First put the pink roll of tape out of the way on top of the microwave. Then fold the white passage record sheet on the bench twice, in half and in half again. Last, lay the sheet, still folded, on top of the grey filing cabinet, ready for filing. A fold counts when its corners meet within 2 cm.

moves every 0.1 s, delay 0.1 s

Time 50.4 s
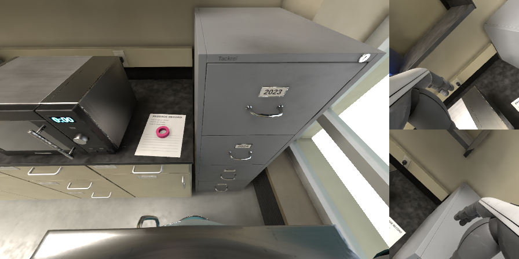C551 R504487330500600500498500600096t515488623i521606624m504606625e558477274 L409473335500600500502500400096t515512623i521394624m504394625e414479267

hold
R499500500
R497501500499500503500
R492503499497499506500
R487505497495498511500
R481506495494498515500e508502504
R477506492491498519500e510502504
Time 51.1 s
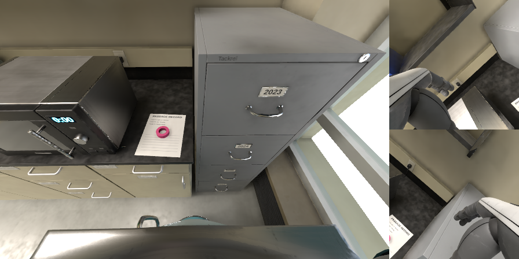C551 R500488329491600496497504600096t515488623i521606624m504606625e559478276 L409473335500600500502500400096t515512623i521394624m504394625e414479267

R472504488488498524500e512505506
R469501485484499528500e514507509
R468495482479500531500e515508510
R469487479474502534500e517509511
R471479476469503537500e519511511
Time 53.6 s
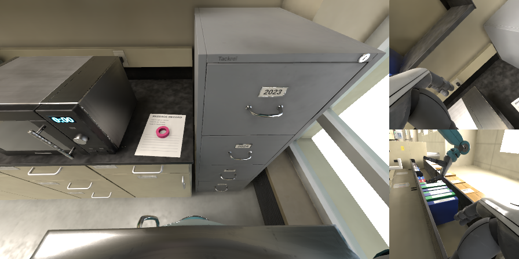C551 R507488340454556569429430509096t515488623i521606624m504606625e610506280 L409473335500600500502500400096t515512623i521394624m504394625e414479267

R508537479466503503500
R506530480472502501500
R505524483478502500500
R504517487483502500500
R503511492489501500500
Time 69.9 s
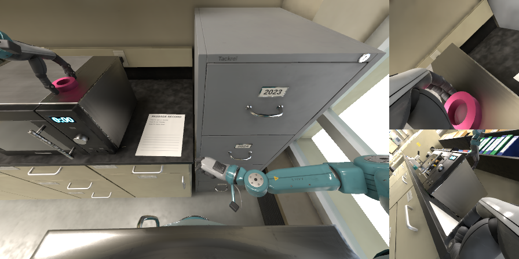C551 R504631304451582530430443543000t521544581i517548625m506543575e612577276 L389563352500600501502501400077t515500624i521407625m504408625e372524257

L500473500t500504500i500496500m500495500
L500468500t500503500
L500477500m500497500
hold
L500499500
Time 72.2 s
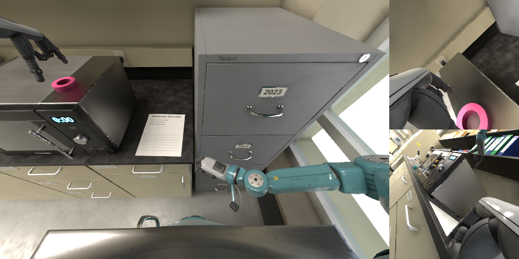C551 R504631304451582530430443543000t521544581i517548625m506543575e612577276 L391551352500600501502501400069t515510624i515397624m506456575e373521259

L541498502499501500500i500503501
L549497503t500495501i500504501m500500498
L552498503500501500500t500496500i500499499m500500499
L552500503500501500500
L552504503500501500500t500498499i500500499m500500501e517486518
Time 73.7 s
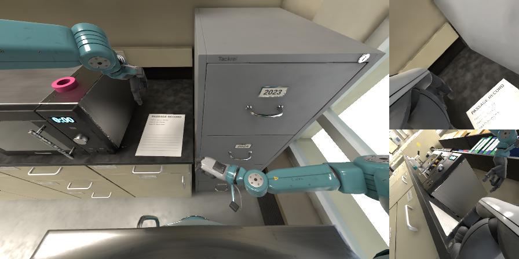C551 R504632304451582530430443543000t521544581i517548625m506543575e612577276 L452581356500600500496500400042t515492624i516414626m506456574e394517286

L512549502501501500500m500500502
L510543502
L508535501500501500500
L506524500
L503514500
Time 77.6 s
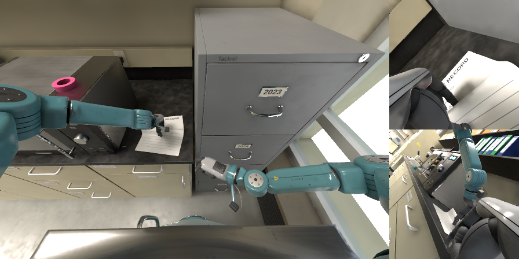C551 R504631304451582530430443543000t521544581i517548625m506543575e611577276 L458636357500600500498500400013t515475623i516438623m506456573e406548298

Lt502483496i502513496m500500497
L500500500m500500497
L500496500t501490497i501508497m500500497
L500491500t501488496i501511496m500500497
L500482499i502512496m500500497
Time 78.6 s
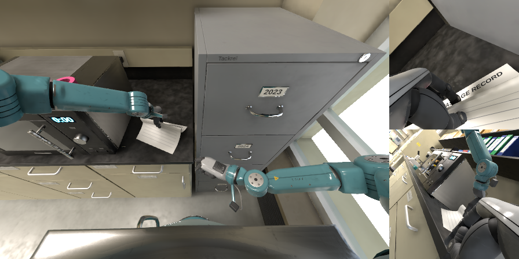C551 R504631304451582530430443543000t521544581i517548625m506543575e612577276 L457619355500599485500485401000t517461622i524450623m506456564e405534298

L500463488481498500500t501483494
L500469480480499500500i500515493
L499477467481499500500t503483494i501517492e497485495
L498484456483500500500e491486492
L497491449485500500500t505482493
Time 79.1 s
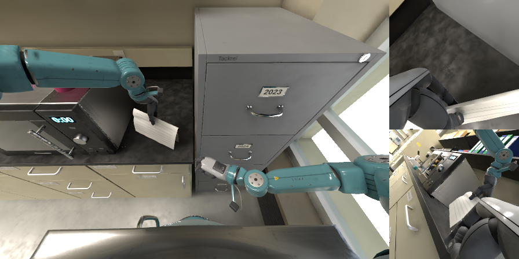C551 R504631304451582530430443543000t521544581i517548625m506543575e612577276 L457605343501590457501457410000t512460622i517449624m506455562e405527297

L497497447486500500500i503519491
L498500446486500500500
L498501448486500500500e486498490
L498500454488500500500t505481493
L498500461490500500500
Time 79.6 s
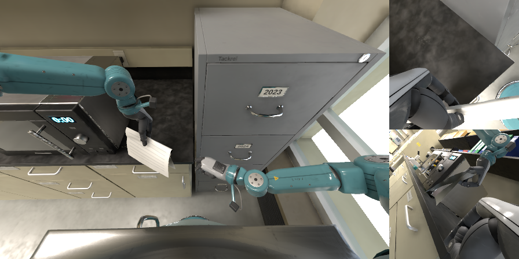C551 R504632304451582530430443543000t521544581i517548625m506543575e612577276 L456603313501576435501435424000t513461623i518450624m506455562e396524290

L499501472492500500500i503519491
L499501484495499500500t505481492
L499501493
L500500498499500501500t506480492i504520490
L500500500
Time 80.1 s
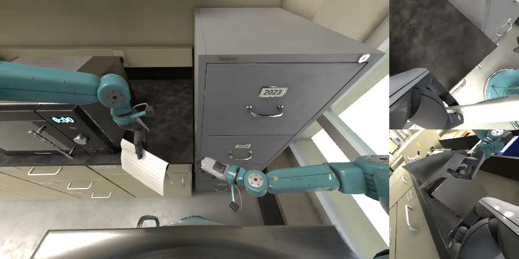C551 R504632304451582530430443543000t521544581i517548625m506543575e612577276 L456603304502571430501430429000t512460623i517449624m506455562e394525289

hold
hold
hold
hold
hold
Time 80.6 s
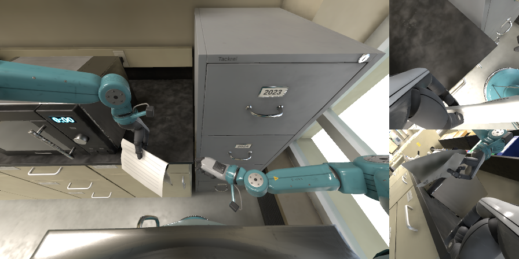C551 R504632304451582530430443543000t521544581i517548625m506543575e612577276 L456603304501571429501429429000t512460623i517449624m506455562e394525289

hold
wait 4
L500505500
L500512500
L500522500
L500530500e504513506
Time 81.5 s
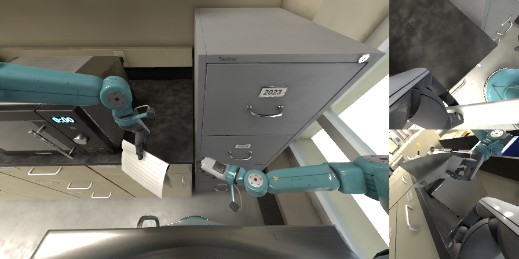C551 R504632304451582530430443543000t521544581i517548625m506543575e612577276 L456606304501571429501429429000t512460623i517449624m506455562e395528290

L500535502e507516508
L499535507e509517509
L499528520500504499500
L498520533500507499500
L498515542501508500500
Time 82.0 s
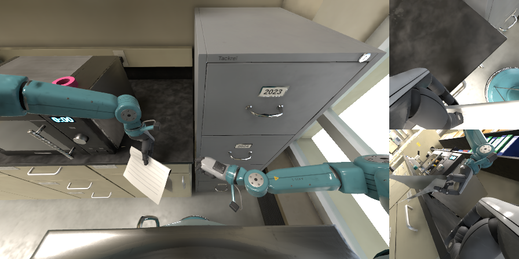C551 R504631304451582530430443543000t521544581i517548625m506543575e612577276 L455622310499570429498429430000t511460623i517449624m506455562e401536295

L498512543501509500500
L499509535501513500500
L499506527502516500500
L500504521503518499500e517504508
L500503519502519499500
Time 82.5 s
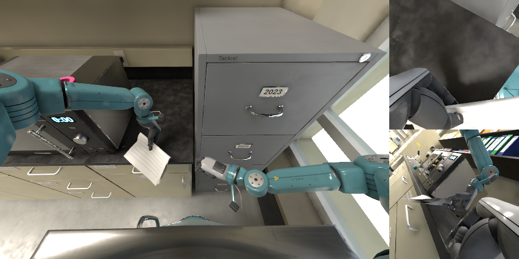C551 R504631304451582530430443543000t521544581i517548625m506543575e612577276 L454627328483571432482430431000t511460623i517449624m506455562e411542301

L501503518502519499500
L501504516502519499500
L500503513502520500500
L500502510502520500500
L501502507502519499500
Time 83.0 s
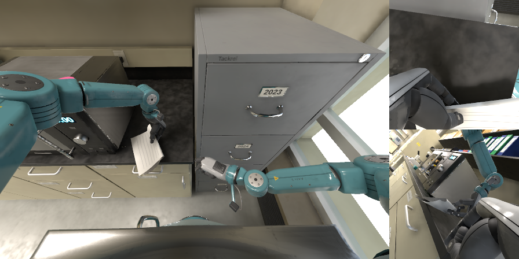C551 R504631304451582530430443543000t521544581i517548625m506543575e612577276 L453629337463573442460432439000t511460623i517449624m506455562e417545303

L502502505502519498500
L502502502502519498500
L502502499501519498500e500497500
L502501496501519498500
L503501495501519498500
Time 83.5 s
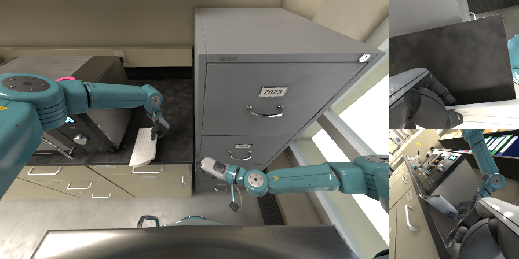C551 R504631304451582530430443543000t521544581i517548625m506543575e612577276 L453630339448576461439435455000t511460623i517449624m506455562e418545303

L502501493501519498500
L502501491501519498500
L501500490501519498500
L501500489501519498500
L502500487500519498500
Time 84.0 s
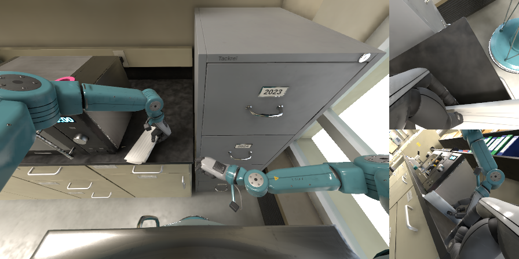C551 R504631304451582530430443543000t521544581i517548625m506543575e612577276 L454631336440579485424438481000t511460623i517449624m506455562e414544302

L501501486500519499500e493495497
L501501485500519499500e493494497
L501500484499519499500e493496497
L501501485499516499500e493498497
L500501488500513499500e495498498
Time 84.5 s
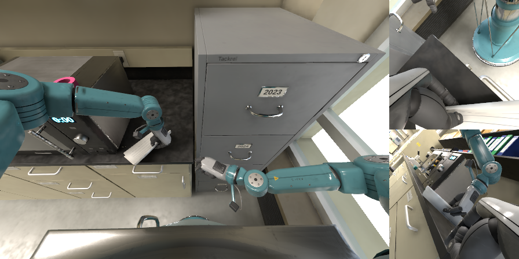C551 R504631304451582530430443543000t521544581i517548625m506543575e612577276 L455631329440580504420440506000t511460623i517449624m506455562e411543301

L500500492500510499500
L500500495499506499500
hold
L500500499500501500500
hold
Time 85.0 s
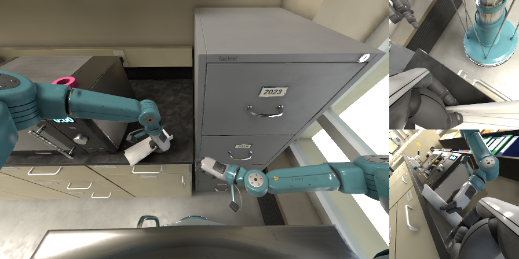C551 R504631304451582530430443543000t521544581i517548625m506543575e612577276 L455631326443581513421442518000t511460623i517449624m506455562e409542300

hold
L500500500500499500500
L500500501500497500500
L500501501500495500500
L500501501500493500500
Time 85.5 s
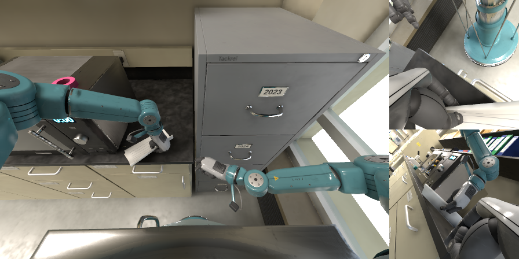C551 R504631304451582530430443543000t521544581i517548625m506543575e612577276 L455631326443581512421442517000t511460623i517449624m506455562e409542300

L500500501500491500500
L500500502500488500500
L500500502500487500500
L500501502500487500500
L499501502500488500500
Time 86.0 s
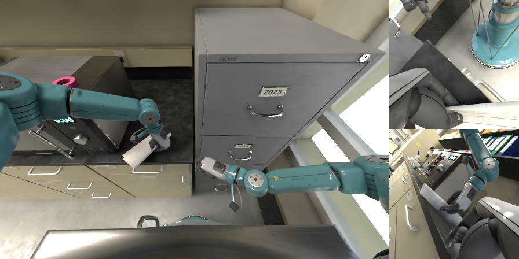C551 R504631304451582530430443543000t521544581i517548625m506543575e612577276 L455631326441581502419441502000t511460623i517449624m506455562e409543300

L499501502500488500500
L499500501500489500500
L500500501500491500500
L500500501500494500500
L500500500500497500500
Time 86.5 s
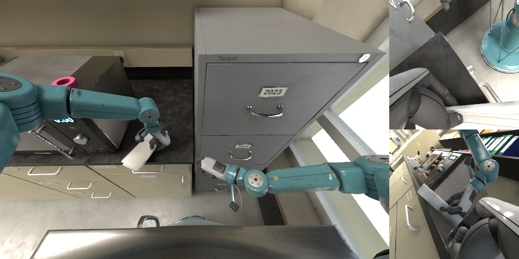C551 R504631304451582530430443543000t521544581i517548625m506543575e612577276 L455632327442581490420441486000t511460623i517449624m506455562e409543300

hold
hold
Lt506486495i503514494m500500502
Lt505496499i500502498m500501507
L501500500t503506501i497492501m500503509
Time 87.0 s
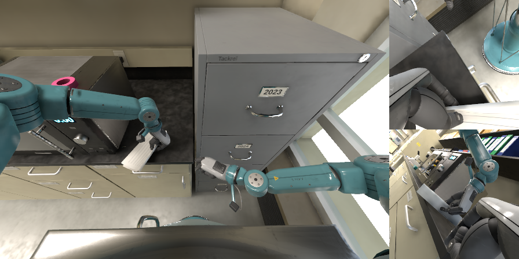C551 R504631304451582530430443543000t521544581i517548625m506543575e612577276 L455632327443581488421441484000t512460623i519449625m506455563e409544300

Lt501505501i493492501m500502508e502496501
L502499499t503511502i495487501m500500508
L503498499t501505501i498494500m500499504
L505496499t501507500i499492500m500499502
L506494498t500501500i500499500
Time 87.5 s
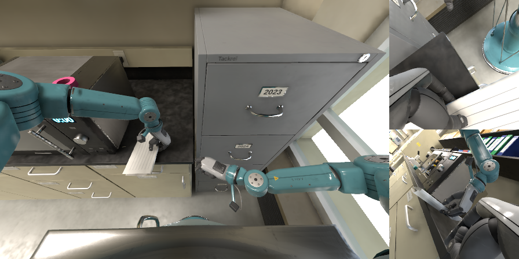C551 R504631304451582530430443543000t521544581i517548625m506543575e612577276 L456631326443581488421441484006t515468625i515438625m506457575e410542300

L507492498t500506500i500494500
L508491497t500502500i500498500
L508490497t500507500i500493500
L506489498500499500500t500502500i500498500
L504487499501496498500t500505500i500495500
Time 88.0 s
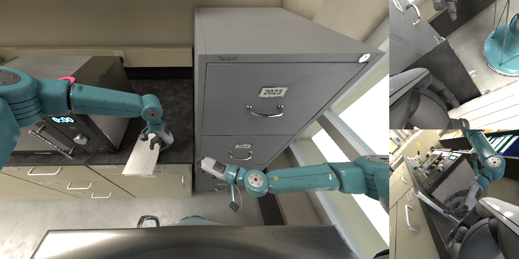C551 R504631304451582530430443543000t521544581i517548625m506543575e612577276 L459627325443581488421441484013t515473624i515433625m506457575e411540301

L502485499501493495500t500502500i500498500
L500480500502491493500t500503500i500497500
L498476500503488491500
L496477501504486490500
L494483500504486490500
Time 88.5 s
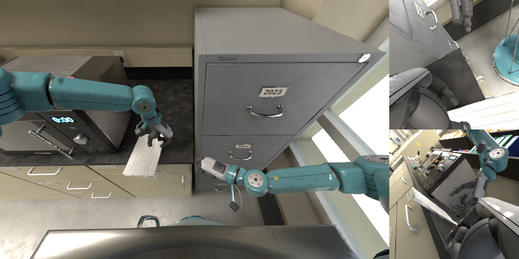C551 R504631304451582530430443543000t521544581i517548625m506543575e612577276 L460617325455588483418452468020t515478624i515428625m506457575e401535296

L493489500506486490500e476494483
L493495500507486491500i500501500
L493498500508486491500
L493499499508486491500
L492500499508486490500t500499500
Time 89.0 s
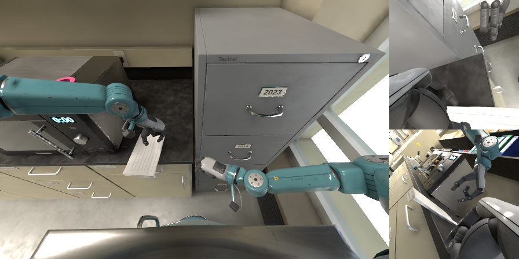C551 R504632304451582530430443543000t521544581i517548625m506543575e611577276 L458613325475596486423472443020t515478624i516429625m506457575e389535286

L491501499508487490500
L491502499507487491500
L492502499507487491500t500499500
L493501499507488492500i500501500
L494501499506490494500
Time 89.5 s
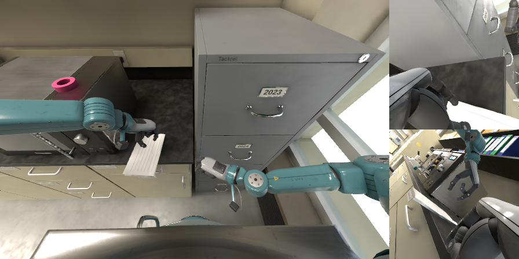C551 R504632304451582530430443543000t521544581i517548625m506543575e612577276 L454614325495600495437493423019t515477624i516429625m506457575e379541275

L496501500504493496500
L498501500502496497500
hold
hold
hold
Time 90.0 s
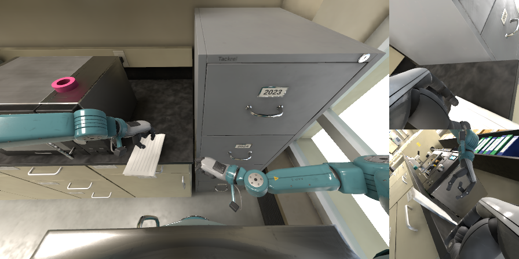C551 R504632304451582530430443543000t521544581i517548625m506543575e612577276 L453614325501600500444501417018t515477624i516430625m506457575e377543272

L501501502500499500500
L502503505500497500500
L503506509500493500500
L504509512500490500500
L506513517500487500500t500496499i500504499m500500499
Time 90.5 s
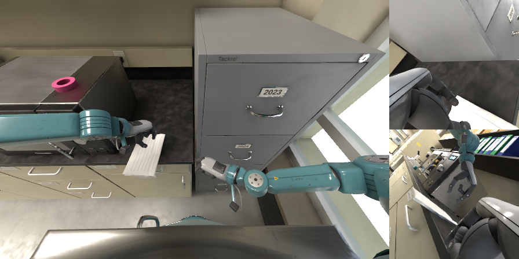C551 R504632304451582530430443543000t521544581i517548625m506543575e612577276 L454616328501600500452500412018t515477624i516430625m506457575e380545276

L508515520501484500500t500499500i500502500e518511521
L509516522501483500500t500496499i500504499
L508516522500483500500t500500501i499500500
L507515521500483500500t500497500i500503500
L507515518500485501500t501492499i501507499m500500497
